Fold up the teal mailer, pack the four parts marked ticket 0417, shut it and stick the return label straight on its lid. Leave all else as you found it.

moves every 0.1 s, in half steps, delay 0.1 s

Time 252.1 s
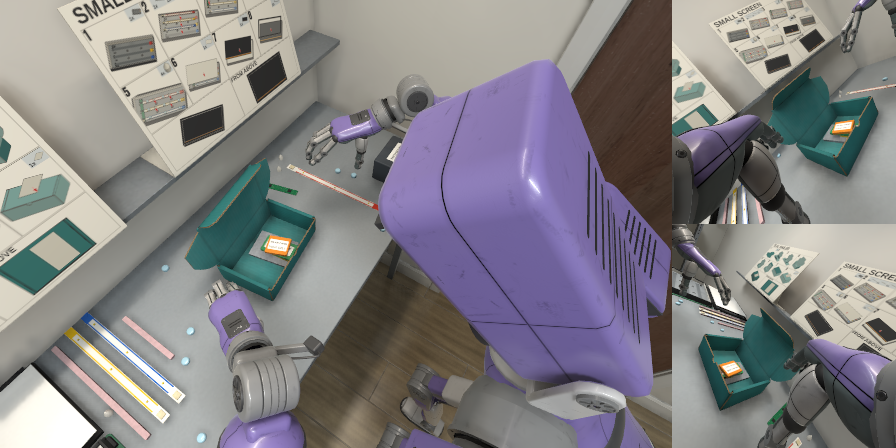C556 R500643389466594494408465482096t515488623i521601626m504607626r487607622e595649380 L458653302479594528554535423096t515512623i521394624m504394625r487393622e481663210

R500462500e510448497 L500460500e511454495
R500472500e511452495 L500472500e516458491
Re511468495 L500490500499500498500e516474491
R500502500499500498500 Le509492495
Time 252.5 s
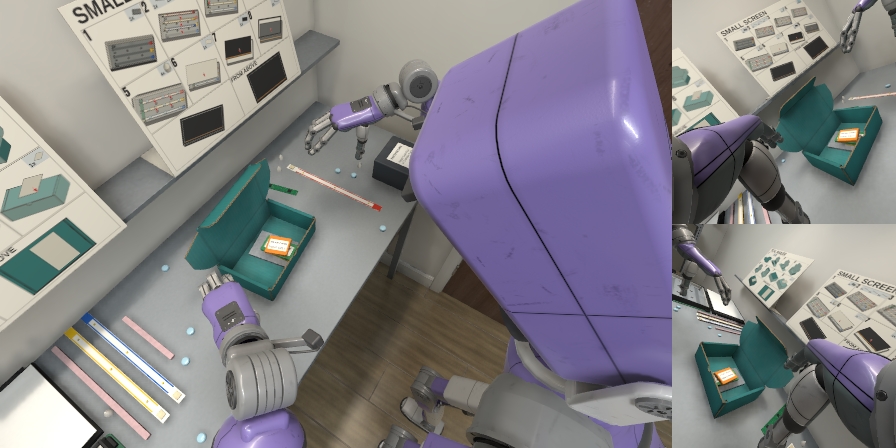C556 R500637389465594494408465482096t515488623i521601626m504607626r487607622e597639379 L458647302480594528554534423096t515512623i521394624m504394625r487393622e484654209

L502504499
hold
hold
hold
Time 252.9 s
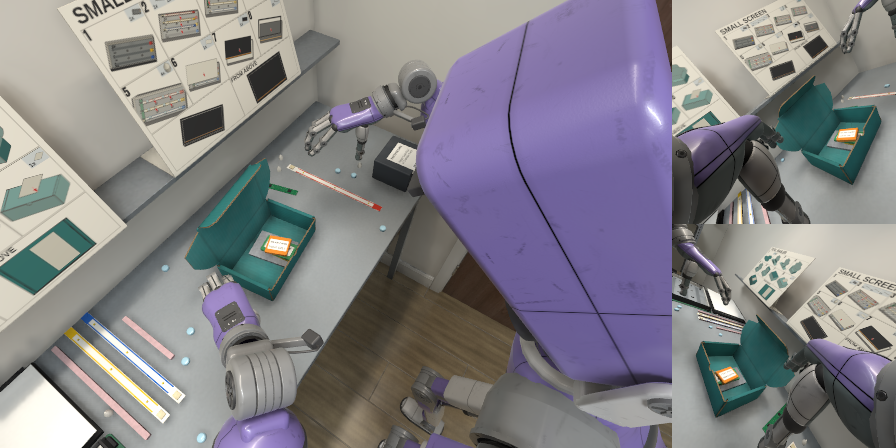C556 R500638389467594494408466482096t515488623i521601626m504607626r487607622e597639379 L458648301480594527555534423096t515512623i521394624m504394625r487393622e484655209

hold
hold
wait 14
R469514515482512495500t500510502i500498500m500495500r500496500 L470504513508490483500t500489501i500509501m500505500r500504500
R440528532464526490500t500515502i500493500m500490500r500490500 L439508526518478468500t500484501i500514501m500511500r500510500
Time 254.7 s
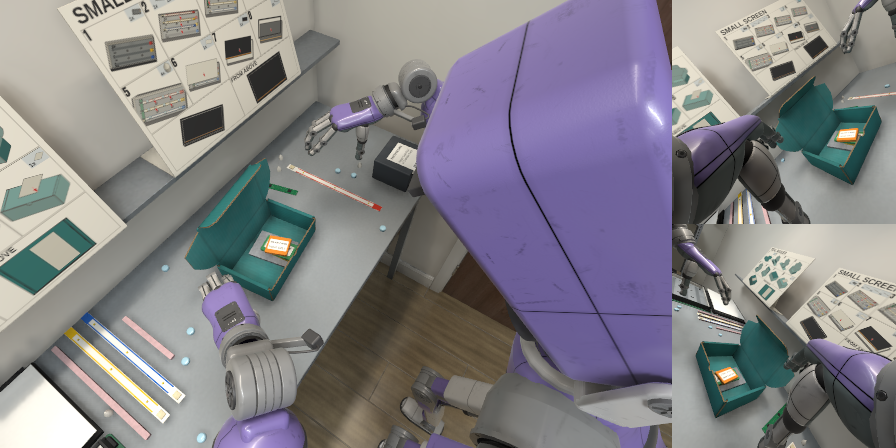C556 R498639390467594491407466487096t515489623i521601626m504606626r487606622e595639379 L456648302483594529558533425096t515510623i521396625m504394625r487394622e484655210

R423536537457530487500t500516502i500492500m500489500r500489500 L423512535522474460500t500483502i500515501m500513501r500511500
R425536536459532489500t500512500m500489500r500489500 L426512534520474461500t500485500i500512500m500513500r500511500
R429534535459532489500t500510500i501493499m500488500r500489500 L432508532521474463500t500487500i500513500m500512500r500511500
R430534532457532489500t500510500i501491500m500488500r500489500 L433510534521474463500t500490500i500512500m500512500r500511500
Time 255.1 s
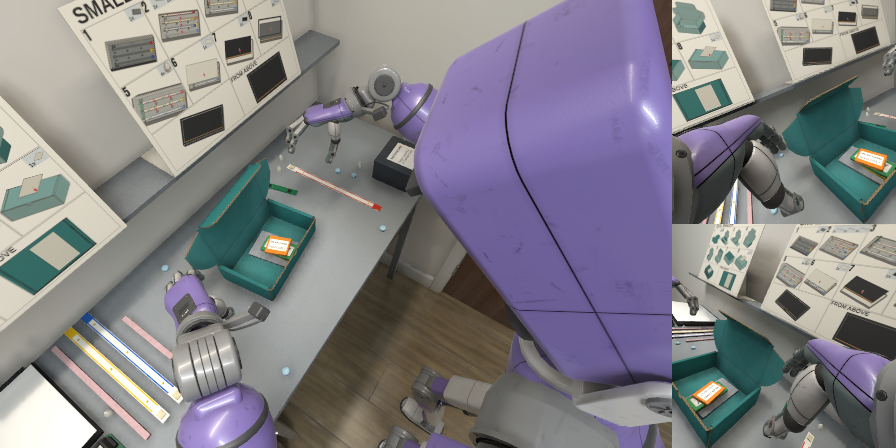C556 R482646397471590468405476518070t515507625i521591626m504591626r487592622e578640378 L441650310504591541579523443062t515490624i521414625m504411625r488408622e483656220

R425532528457532487500t500512500i500490500m500488500r500489500 L432512538523474462500t500489500i500512500m500512500r500511500
R419528523459532487500t500510500i500489500m500488500r500488500 L435514543522472460500t500491500i500507500m500512500r500512500
R417522515459532489500t500509500i500490500m500488500r500488500 L440518546520472461500t500497500i500505500m500511500r500512500
R422520510461530488500t500502500i500490500m500495500r500495500 L449518546519474465500t500499500i500504500m500505500r500505500
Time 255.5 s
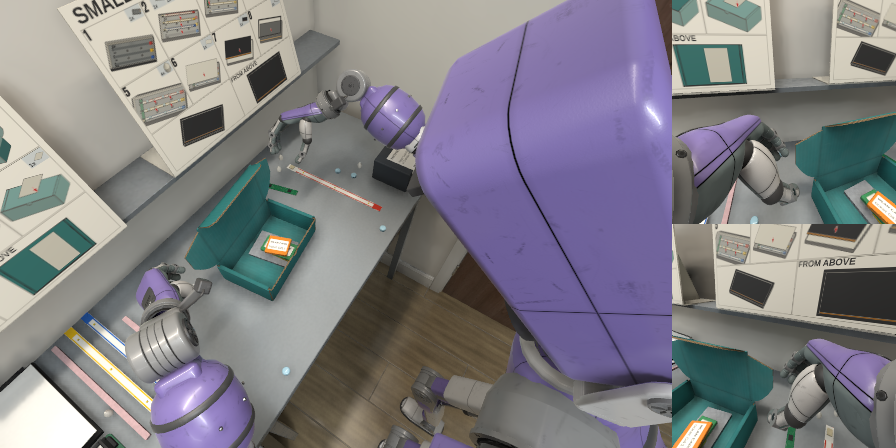C556 R466652401469579447410494543043t515519625i521578626m504576626r487577622e561635375 L429653320520580557592504461039t515479624i521426625m504425625r488423622e482656233

R451514504477520492500t500502500m500495500r500495500 L469512530513484480500t500502500i500501500m500501500r500505500
R482504501t500503499i500497499m500498499 L488504510t500493499i500504499m500501499
Rt501512498i500494499m500495499 Lt500499500i500501500m500501500
Rt500501500i500499500m500499500 L502498499500498500500t500496500i500503500m500502500
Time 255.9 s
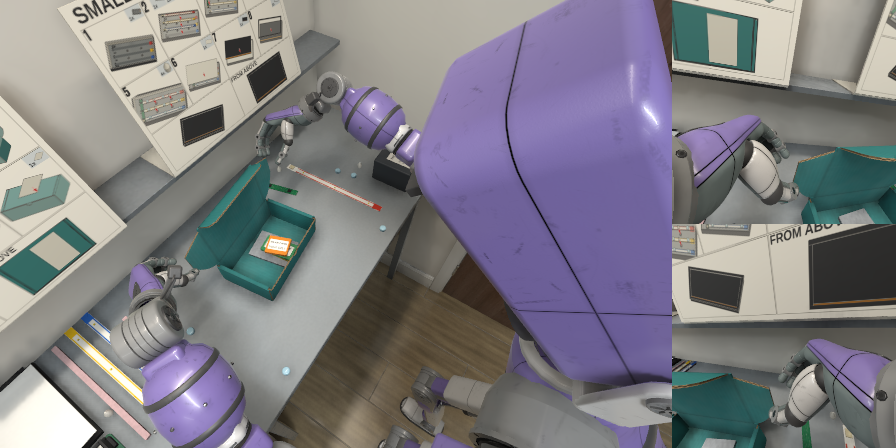C556 R460653401467575442414502551033t515524624i521571625m504571625r487572622e554632373 L425654324523575562595497468033t515477624i521429625m504428625r488428622e482655238

Lt501488498i500508499m500505500
Lt500497500i500501500m500501500
R499500498498500501500i500501500 L501500502t500503500i500497500m500499500
R493502483 L509502516
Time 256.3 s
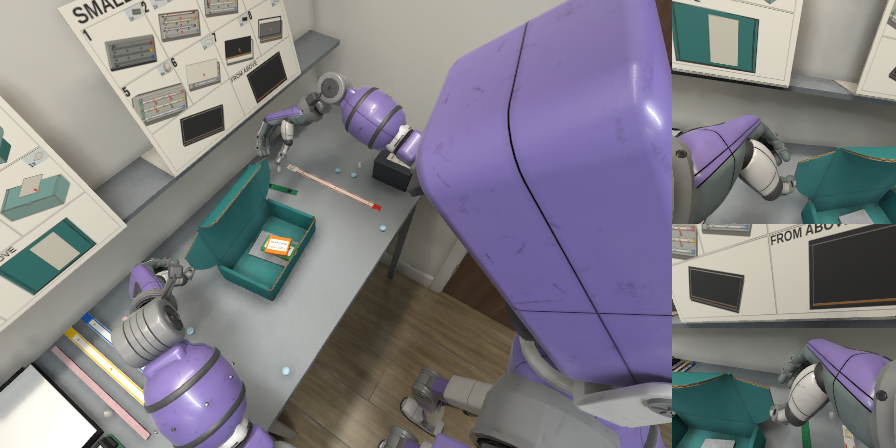C556 R460653401467574442414502551034t515522625i521571626m504571625r487572622e554632373 L425654324523574563595497468027t515473624i521432625m504430625r488428622e482655238

R486504466 L516502535t500505501
R482506457 L519502544501500502500
R482504459500502500500 L518502541
R488504474 L512502526
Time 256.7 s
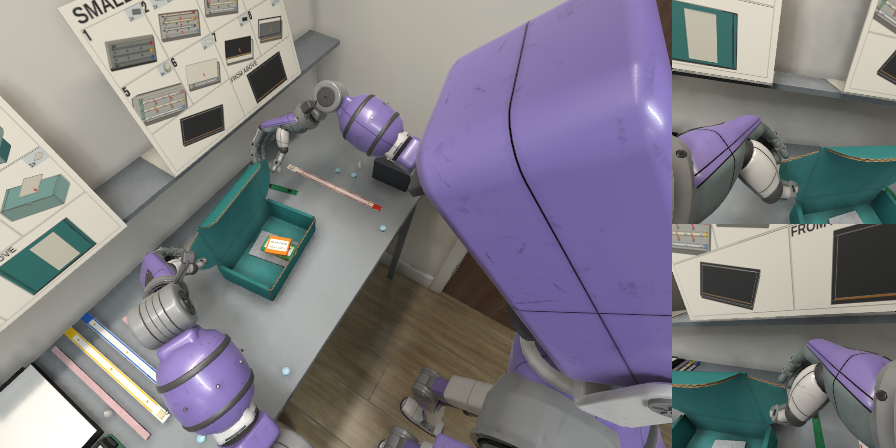C556 R456655394467574442414502552034t515522625i521571626m504571625r487572622e555636371 L428655332523574563595498468034t515478624i521428625m504428625r488428622e483655243

hold
hold
hold
Rt500506500i500495500m500495500r500494500 Lt500494500i500504500m500505500r500506500
hold
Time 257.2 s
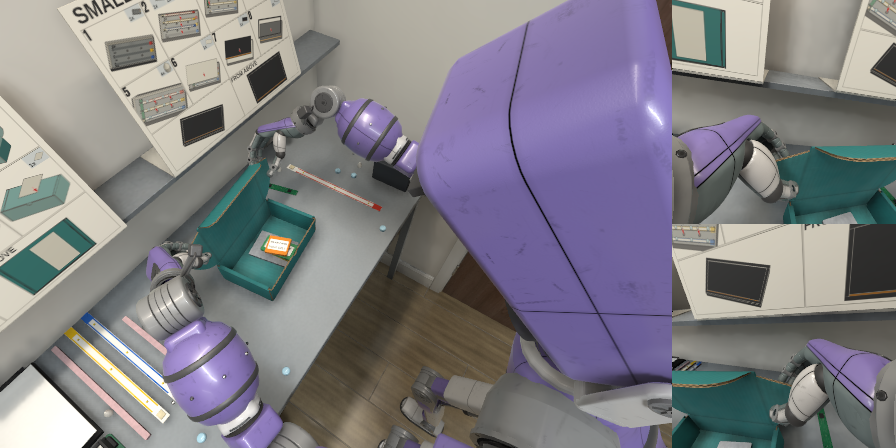C556 R456655393467574442415502552033t515523625i521570626m504570625r487571622e555637371 L429655333523574563595498468033t515477625i521429625m504429625r488429622e483655244

Rt500506500i500494500m500495500r500494500 Lt500494500m500505500r500506500
Rt500506500i500494500m500495500r500494500 Lt500495500i500504500m500505500r500506500
Rt500505500i500494500m500495500r500494500 Lt500496500i500504500m500505500r500506500
Rt500505500i500494500m500495500r500494500 Lt500496500i500504500m500505500r500506500
